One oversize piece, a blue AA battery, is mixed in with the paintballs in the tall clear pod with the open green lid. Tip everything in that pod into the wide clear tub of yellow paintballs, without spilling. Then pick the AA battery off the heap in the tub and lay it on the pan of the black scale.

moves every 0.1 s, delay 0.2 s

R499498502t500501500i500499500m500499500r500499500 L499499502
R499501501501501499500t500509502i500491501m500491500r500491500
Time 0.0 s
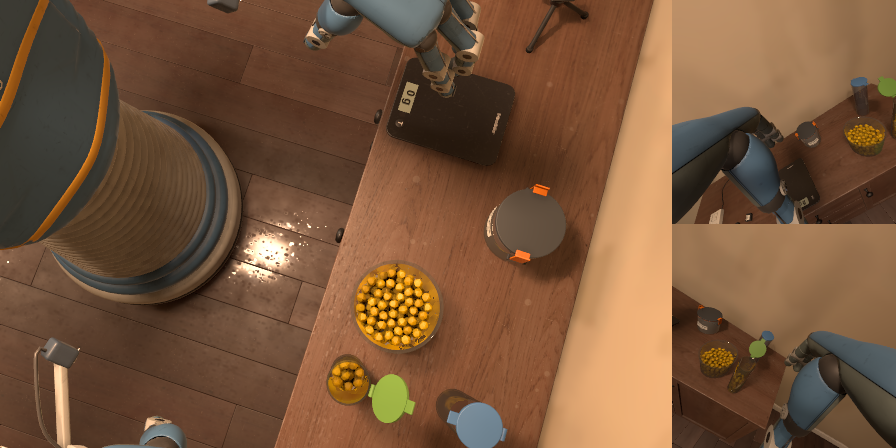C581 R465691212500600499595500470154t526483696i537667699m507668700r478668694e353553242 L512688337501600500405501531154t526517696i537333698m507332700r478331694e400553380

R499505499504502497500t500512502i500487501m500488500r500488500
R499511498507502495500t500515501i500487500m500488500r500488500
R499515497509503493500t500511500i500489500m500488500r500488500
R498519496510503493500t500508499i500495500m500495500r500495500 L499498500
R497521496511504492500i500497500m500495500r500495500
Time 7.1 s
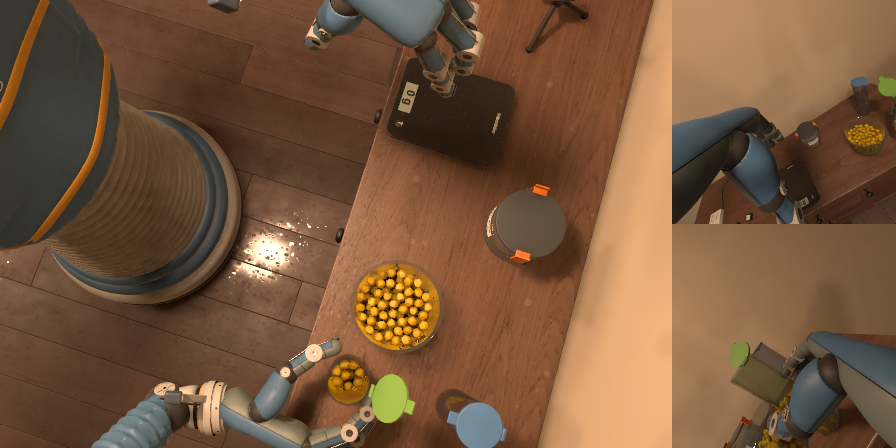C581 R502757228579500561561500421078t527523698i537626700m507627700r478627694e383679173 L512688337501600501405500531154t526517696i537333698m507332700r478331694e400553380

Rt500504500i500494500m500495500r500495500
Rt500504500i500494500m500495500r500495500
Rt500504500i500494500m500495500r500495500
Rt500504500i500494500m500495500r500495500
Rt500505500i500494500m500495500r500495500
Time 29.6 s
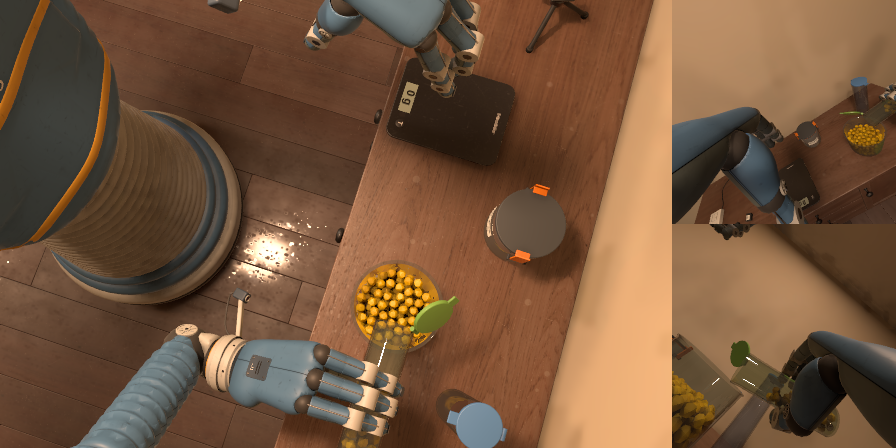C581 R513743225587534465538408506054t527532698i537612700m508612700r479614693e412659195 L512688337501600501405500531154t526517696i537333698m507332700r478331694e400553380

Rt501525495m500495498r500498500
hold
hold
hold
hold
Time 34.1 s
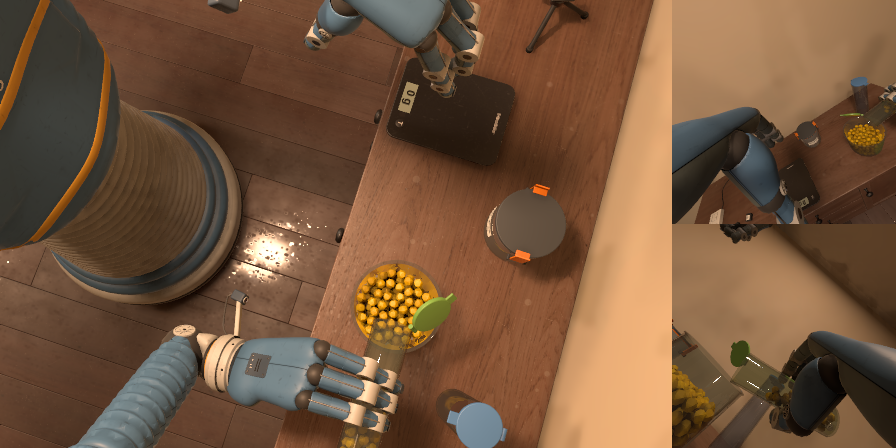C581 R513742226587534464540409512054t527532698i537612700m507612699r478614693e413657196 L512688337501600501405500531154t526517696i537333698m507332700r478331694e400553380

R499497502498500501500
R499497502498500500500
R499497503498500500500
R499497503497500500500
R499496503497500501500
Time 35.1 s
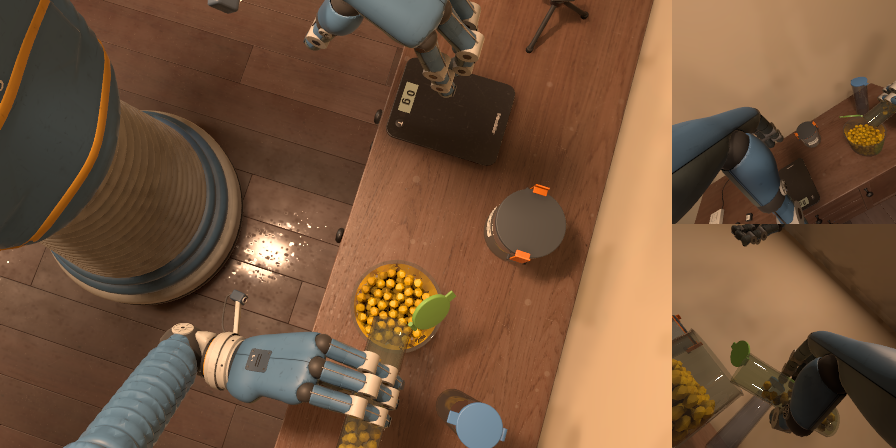C581 R513741227586533462542411517054t527532698i537612700m507612699r478614693e414655197 L512688337501600501405500531154t526517696i537333698m507332700r478331694e400553380

R500495503
R500496503498500500500
R499496502498500500500
R499497503498500500500
R500496502498500501500
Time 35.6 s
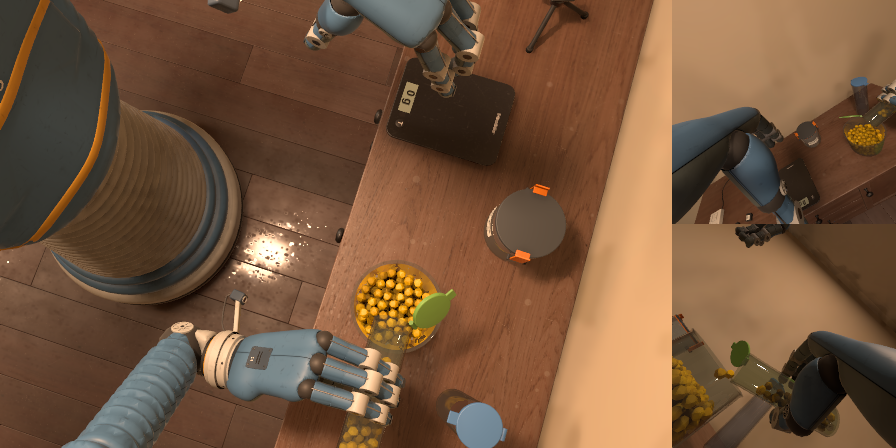C581 R513740227586533461543412519054t527532698i537612700m507612699r478614693e414653198 L512688337501600501405500531154t526517696i537333698m507332700r478331694e400553380

R500496503498500501500
R500496502498500501500
R499497503498500501500
R500497502498500501500
R500497503498500500500
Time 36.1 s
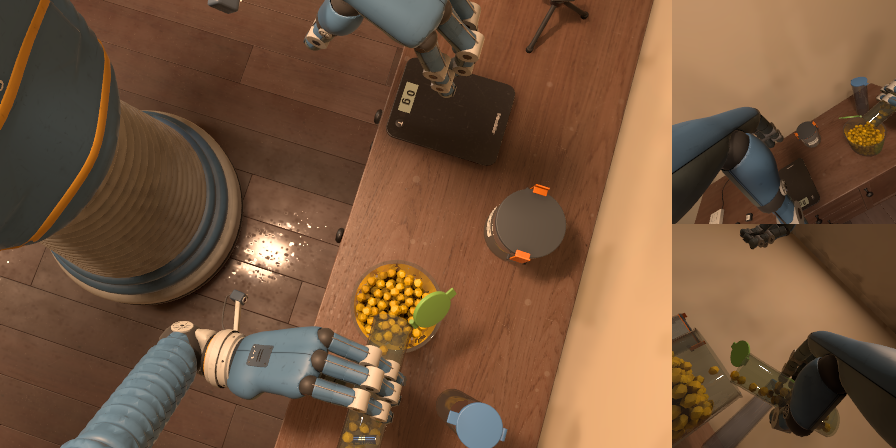C581 R513740228586533460544413522054t527532698i537612700m507612699r478614693e415652199 L512688337501600501405500531154t526517696i537333698m507332700r478331694e400553380

R500497502498500500500
R500497503498500500500
R500496502498500501500
R499496503498500501500
R499496503498500501500
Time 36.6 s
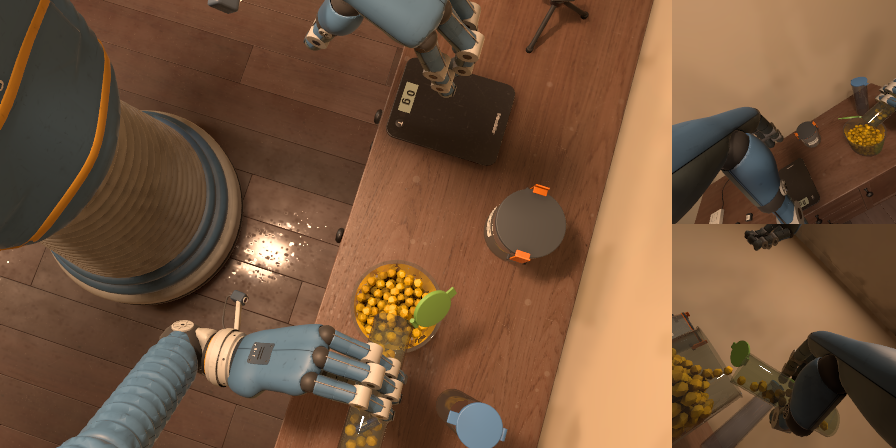C581 R513739228585532459544414524054t527532698i537612700m507612699r478614693e415651200 L512688337501600501405500531154t526517696i537333698m507332700r478331694e400553380

R499497503498500501500
R500497502
R500497502499500500500
hold
Rt501526495i500484497m500493498
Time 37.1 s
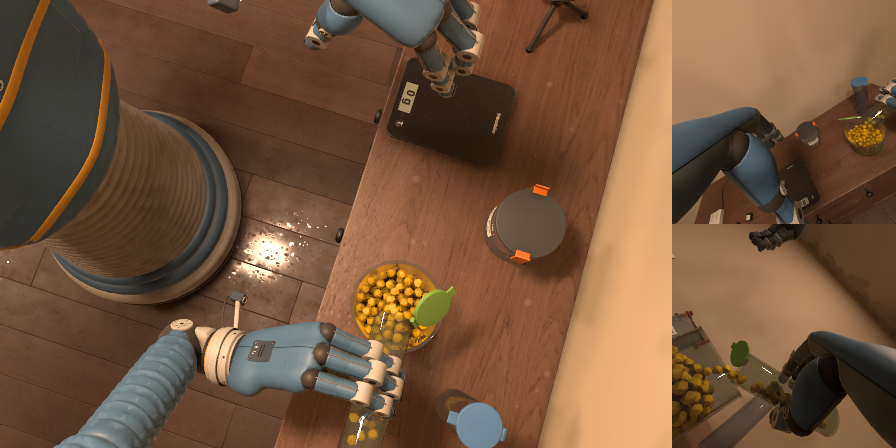C581 R513739229585532458546415527054t527532698i537612700m507612699r478614693e416650200 L512688337501600501405500531154t526517696i537333698m507332700r478331694e400553380

R499498501
hold
hold
hold
hold
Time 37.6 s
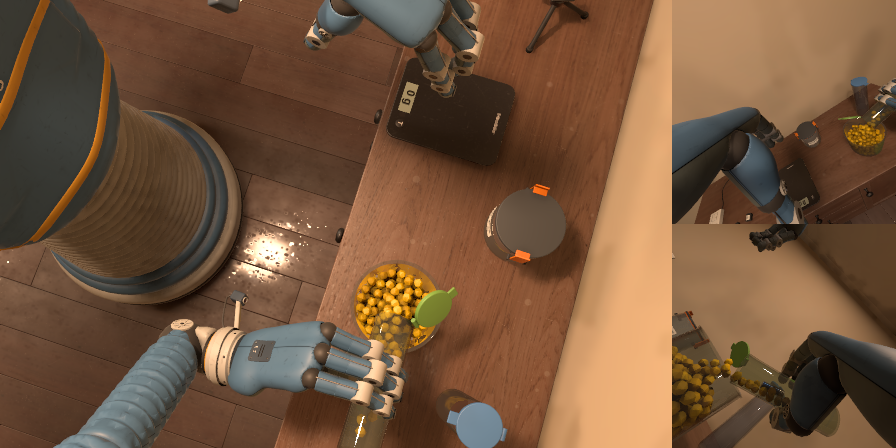C581 R514739229585532458545415527054t527532698i537611700m507612699r478614693e416650201 L512688337501600501405500531154t526517696i537333698m507332700r478331694e400553380

hold
hold
hold
hold
hold
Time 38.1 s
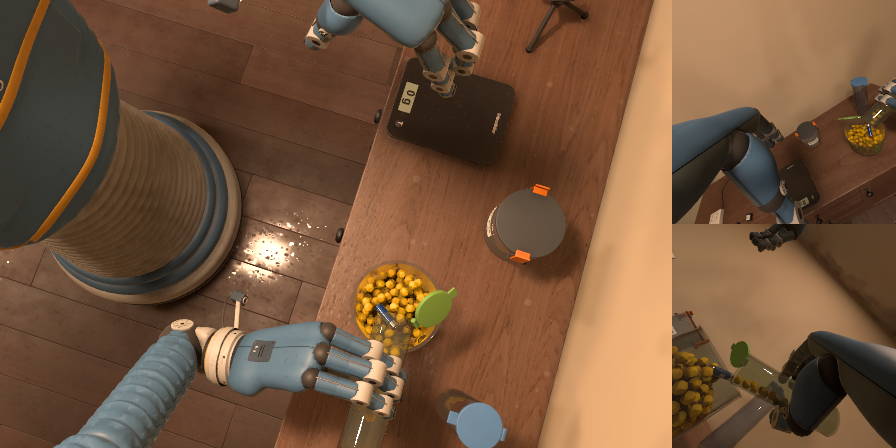C581 R514739229585532458545415527054t527532698i537611700m507612699r478614693e416650201 L512688337501600500405500531154t526517696i537333698m507332700r478331694e400553380

hold
hold
hold
hold
hold
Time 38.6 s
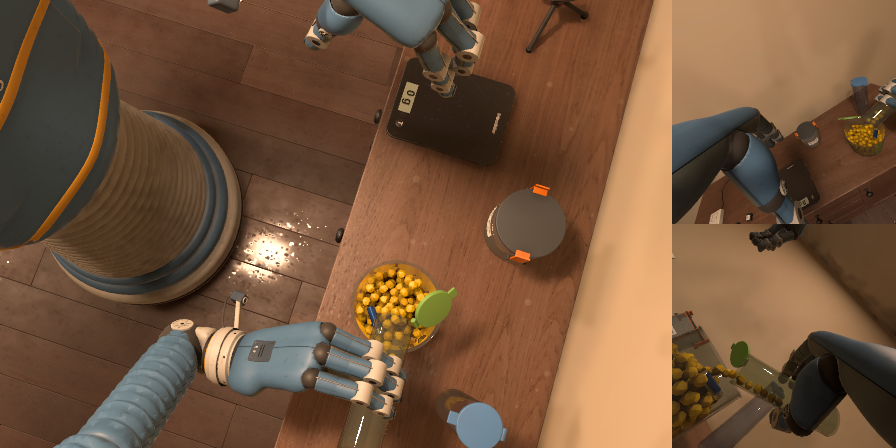C581 R514739229585532458545415527054t527532698i537611700m507612699r478614693e416650201 L512688337501600500405500531154t526517696i537333698m507332700r478331694e400553380

hold
hold
hold
hold
hold
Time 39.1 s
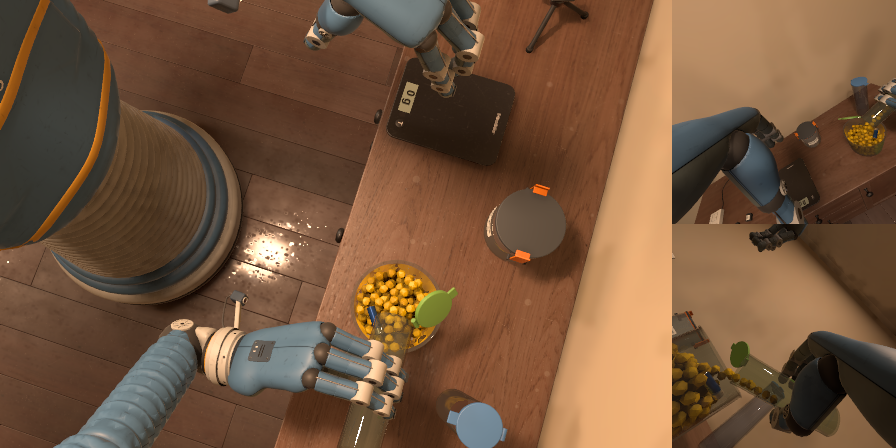C581 R514739229585532458545415527054t527532698i537611700m507612699r478614693e416650201 L512688337501600500405500531154t526517696i537333698m507332700r478331694e400553380

hold
hold
hold
hold
hold
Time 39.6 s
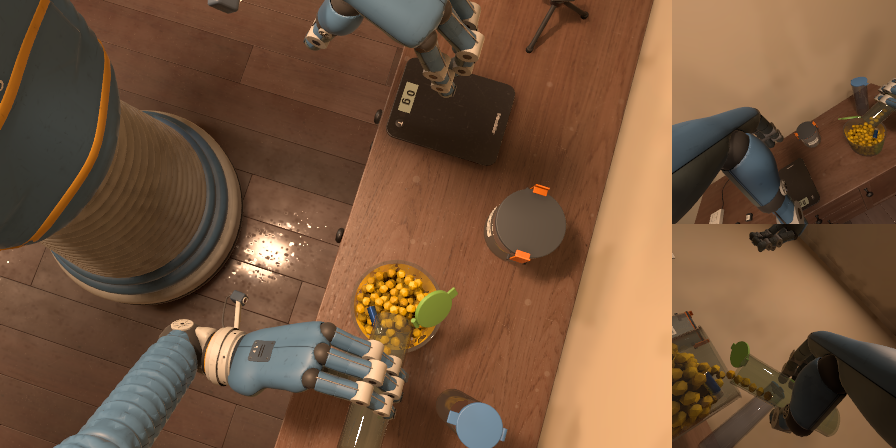C581 R514739229585532458545415527054t527532698i537611700m507612699r478614693e416650201 L512688337501600500405500531154t526517696i537333698m507332700r478331694e400553380

hold
hold
hold
hold
hold
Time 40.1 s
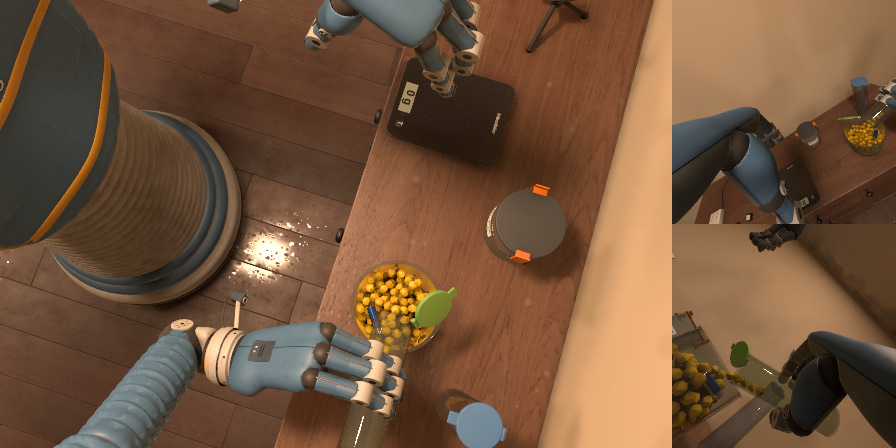C581 R514739229585532458545415527054t527532698i537611700m507612699r478614693e416650201 L512688337501600500405500531154t526517696i537333698m507332700r478331694e400553380

hold
hold
hold
hold
hold
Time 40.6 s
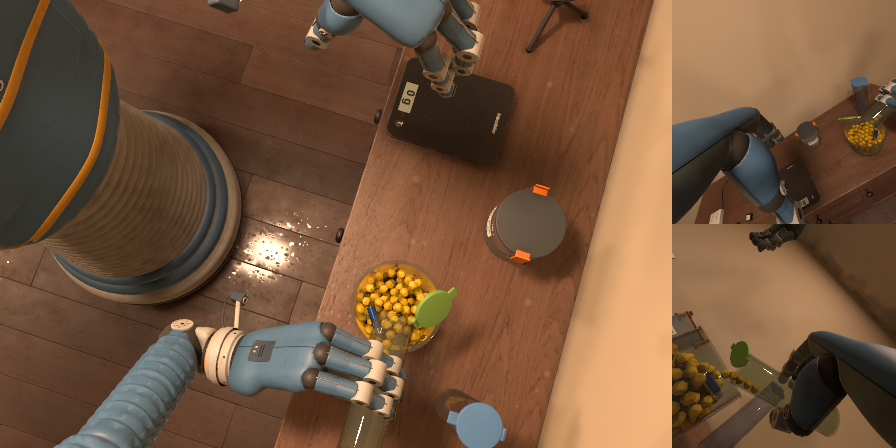C581 R514739229585532458545415527054t527532698i537611700m507612699r478614693e416650201 L512688337501600500405500531154t526517696i537333698m507332700r478331694e400553380

hold
hold
hold
hold
hold
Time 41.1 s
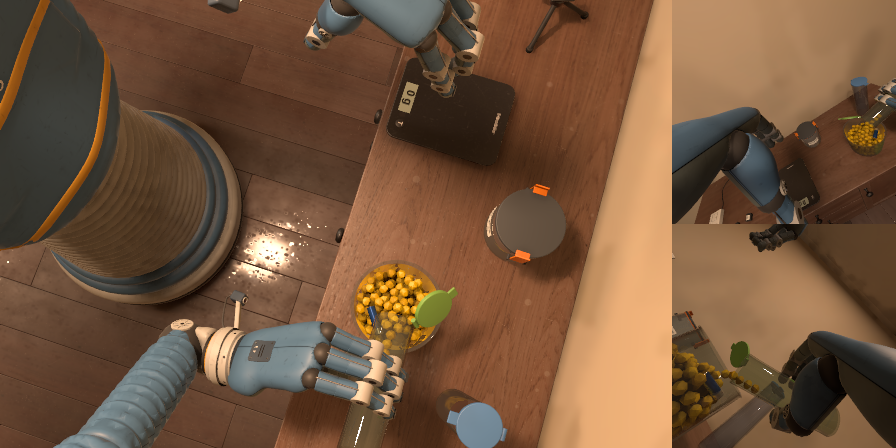C581 R514739229585532458545415527054t527532698i537611700m507612699r478614693e416650201 L512688337501600500405500531154t526517696i537333698m507332700r478331694e400553380

hold
hold
hold
hold
hold
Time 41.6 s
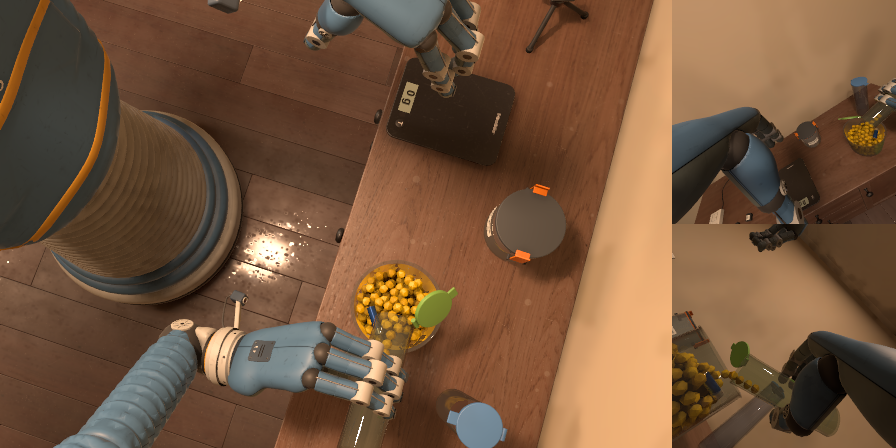C581 R514739229585532458545415527054t527532698i537611700m507612699r478614693e416650201 L512688337501600500405500531154t526517696i537333698m507332700r478331694e400553380

hold
hold
hold
hold
hold
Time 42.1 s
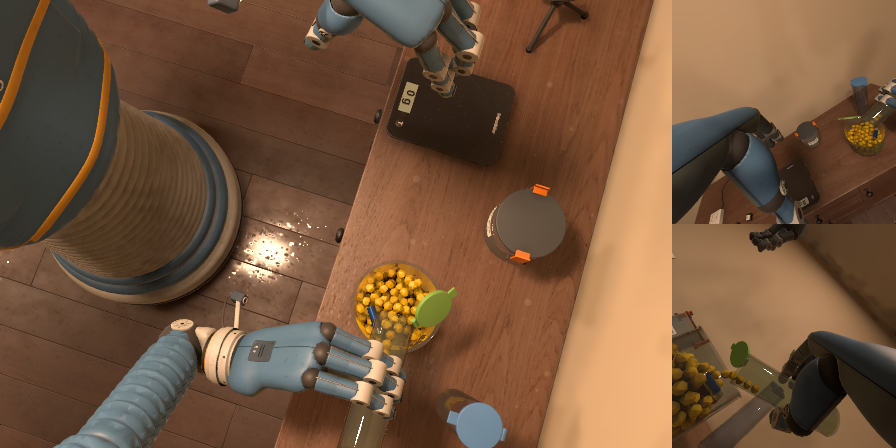C581 R514739229585532458545415527054t527532698i537611700m507612699r478614693e416650201 L512688337501600500405500531154t526517696i537333698m507332700r478331694e400553380

hold
hold
hold
hold
hold
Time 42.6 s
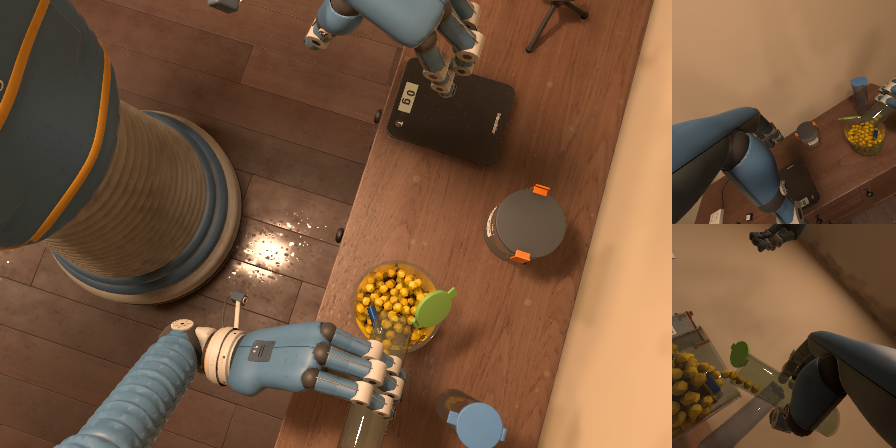C581 R514739229585532458545415527054t527532698i537611700m507612699r478614693e416650201 L512688337501600500405500531154t526517696i537333698m507332700r478331694e400553380

hold
hold
hold
hold
hold
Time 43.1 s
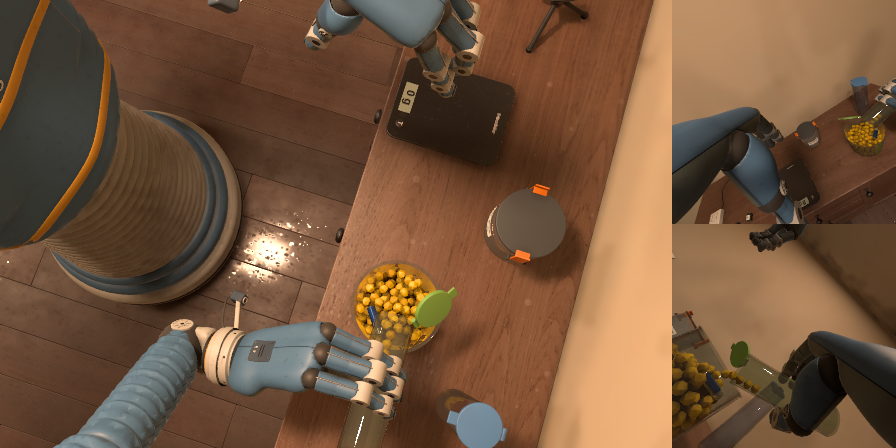C581 R514739229585532458545415527054t527532698i537611700m507612699r478614693e416650201 L512688337501600500405500531154t526517696i537333698m507332700r478331694e400553380

hold
hold
hold
hold
hold
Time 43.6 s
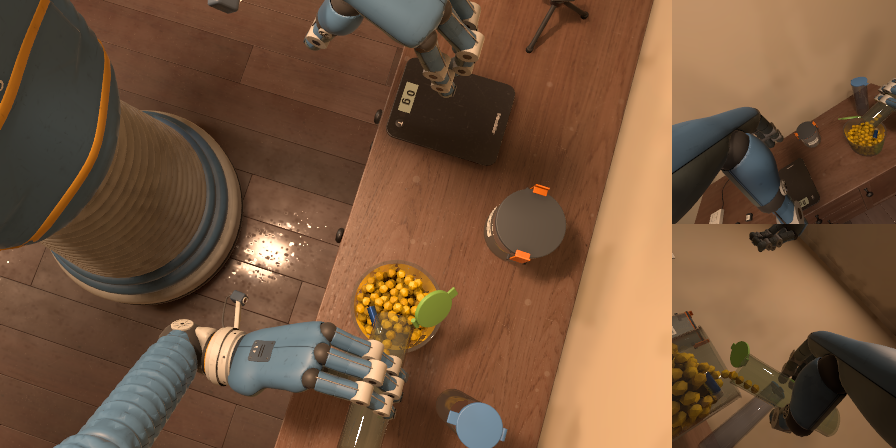C581 R514739229585532458545415527054t527532698i537611700m507612699r478614693e416650201 L512688337501600500405500531154t526517696i537333698m507332700r478331694e400553380

hold
hold
hold
hold
hold
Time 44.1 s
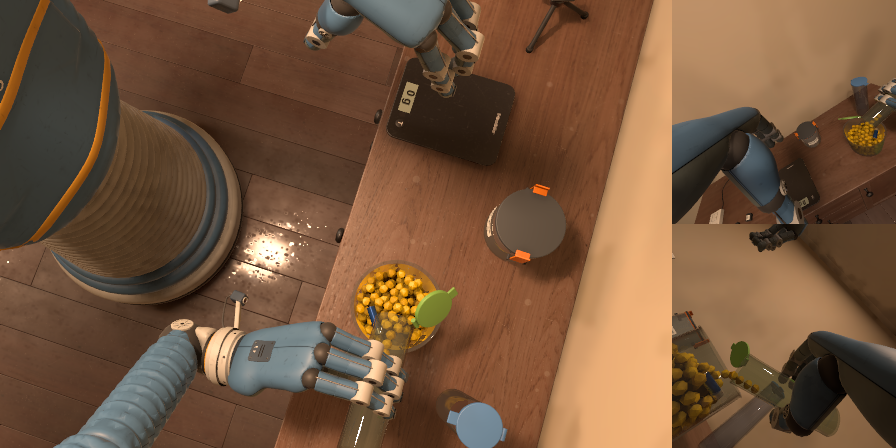C581 R514739229585532458545415527054t527532698i537611700m507612699r478614693e416650201 L512688337501600500405500531154t526517696i537333698m507332700r478331694e400553380

hold
hold
hold
hold
hold
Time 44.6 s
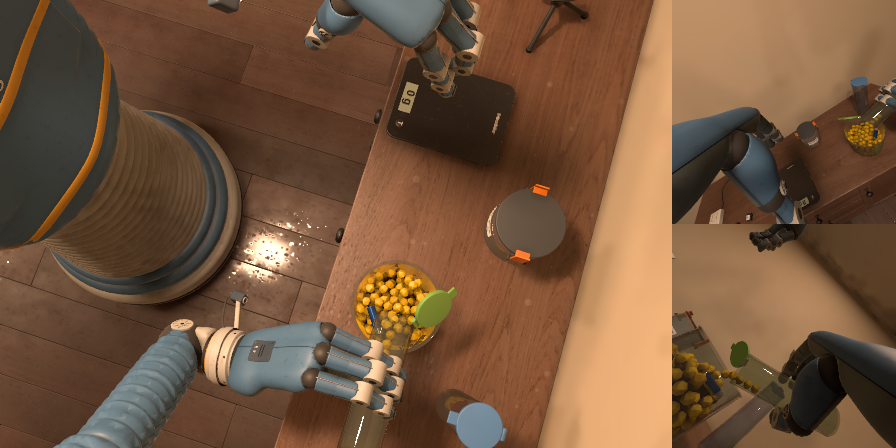C581 R514739229585532458545415527054t527532698i537611700m507612699r478614693e416650201 L512688337501600500405500531154t526517696i537333698m507332700r478331694e400553380

hold
hold
hold
hold
hold
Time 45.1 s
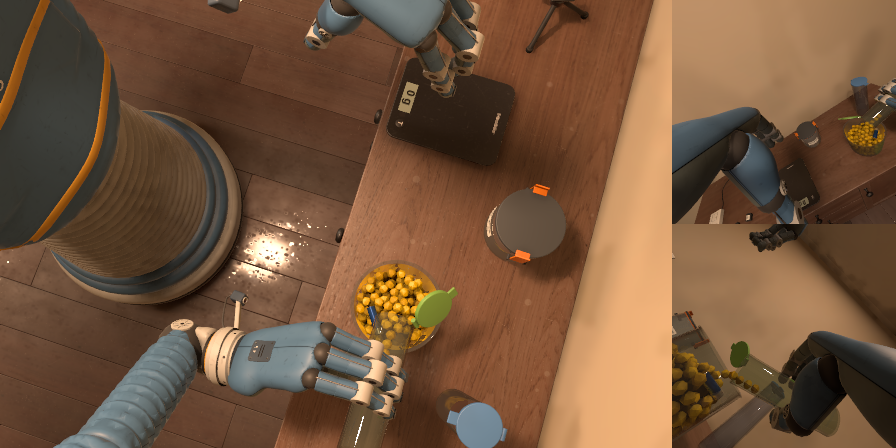C581 R514739229585532458545415527054t527532698i537611700m507612699r478614693e416650201 L512688337501600500405500531154t526517696i537333698m507332700r478331694e400553380

hold
hold
hold
hold
hold
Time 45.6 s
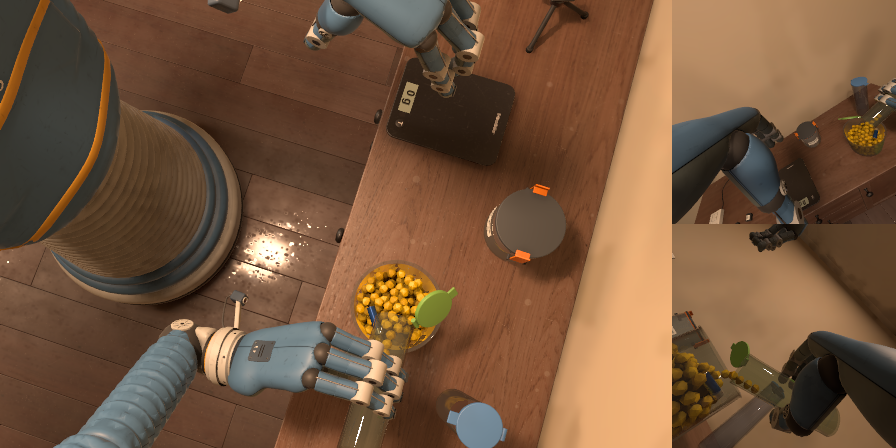C581 R514739229585532458545415527054t527532698i537611700m507612699r478614693e416650201 L512688337501600500405500531154t526517696i537333698m507332700r478331694e400553380

hold
R499498502
R500497503
hold
R501496504499500500500
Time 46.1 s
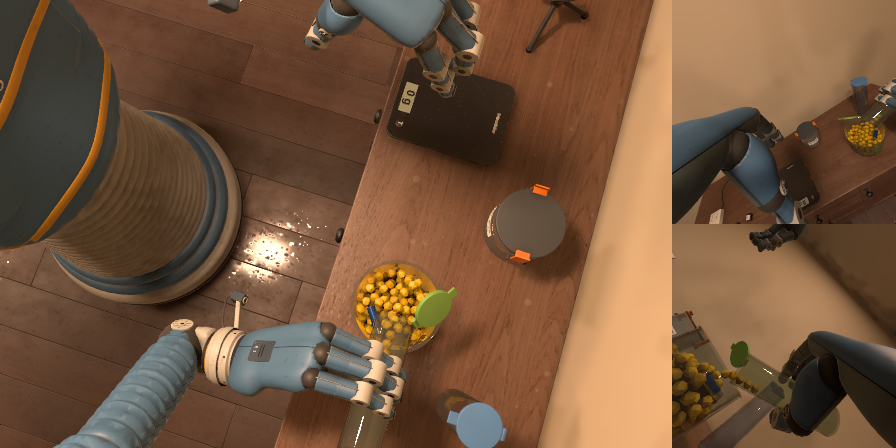C581 R514739229585532458545415527054t527532698i537611700m507612699r478614693e416650201 L512688337501600500405500531154t526517696i537333698m507332700r478331694e400553380

hold
R500497503
R500497503499500500500
R500496504
R501495504498500500500
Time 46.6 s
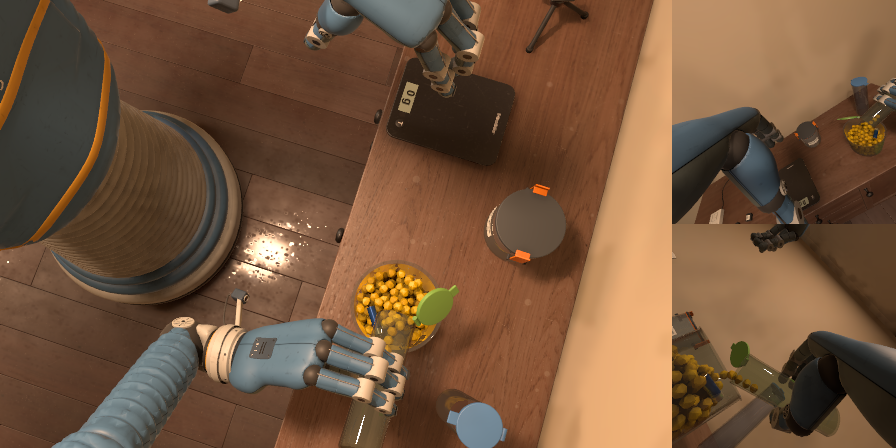C581 R514738230585532458545415528054t527532698i537611700m507612699r478614693e416649201 L512688337501600501405500531154t526517696i537333698m507332700r478331694e400553380

R501495504
R501496503498500500500
R501496503498500501500e500501500
R501496504498500501500
R501495504498500501500
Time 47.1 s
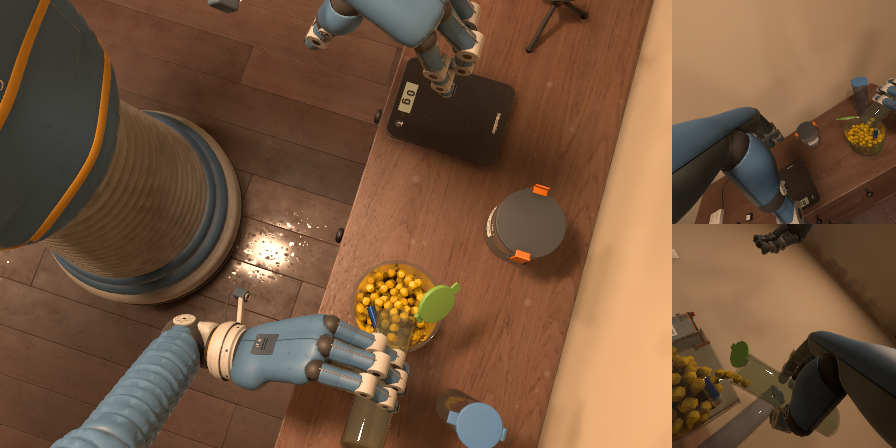C581 R515737231585531457546416530054t527532698i537611700m507612699r478614693e417649202 L512688337501600501405500531154t526517696i537333698m507332700r478331694e400553380

R500495505498499500500
R501495505497499500500
R501495505497500501500
R502495505497500501500
R501495506497500501500
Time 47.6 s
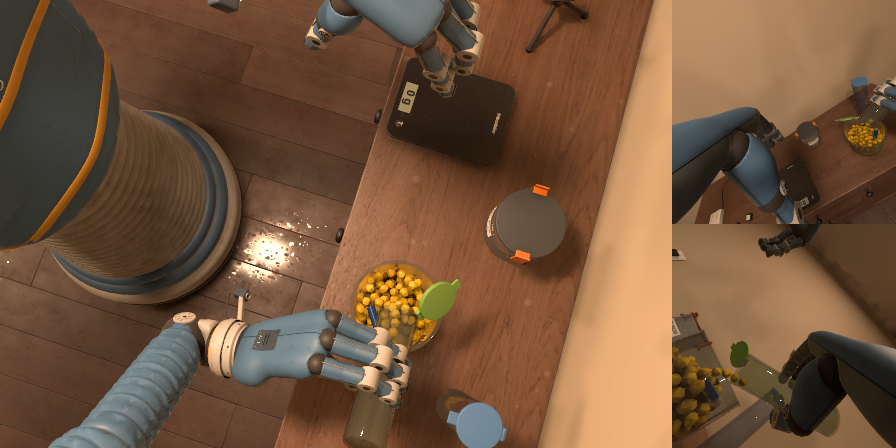C581 R516736233585530457546418533054t527532698i537611700m507612699r478614693e417647203 L512688337501600501405500531154t526517696i537333698m507332700r478331694e400553380

R501496507497500501500
R501496507497500501500
R501496506497500501500
R501495506497500501500
R501495506497500501500
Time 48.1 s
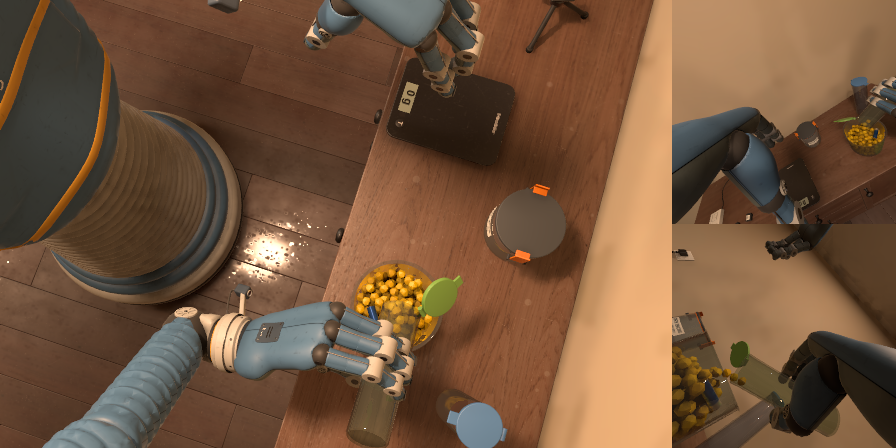C581 R517735235584530455548420537054t527532698i537611700m507612699r478614693e418645205 L512688337501600501405500531154t526517696i537333698m507332700r478331694e400553380

R502495506497500501500
R502495506497500501500
R502495506497500501500
R501495506497500501500
R501496505497500501500
